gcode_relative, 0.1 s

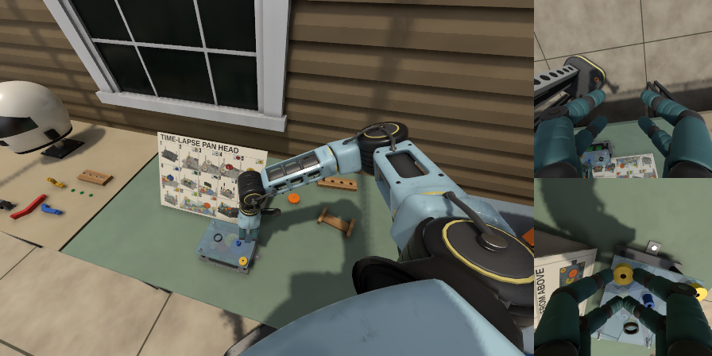R 406 -132 88, 5 10 -99, -89 46 0, 18, tips 18 -17 130, 19 17 130, -19 6 127, -19 -6 127. L 236 472 371, 0 0 -100, 82 57 0, 40, tips 19 28 131, 19 -28 131, -19 -28 131, -19 27 131. Base. Head -30 48. Camera 120 -38 675, 58 -34 -74, -50 -87 0

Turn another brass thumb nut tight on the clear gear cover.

T1 G91 G1 X1.7 Y-3.4 Z-0.1 A-0.1 B-0.1 C-12.5 S3.2
T2 G91 G1 X0.0 Y0.0 Z0.0 A0.0 B0.0 C0.0 S40.4
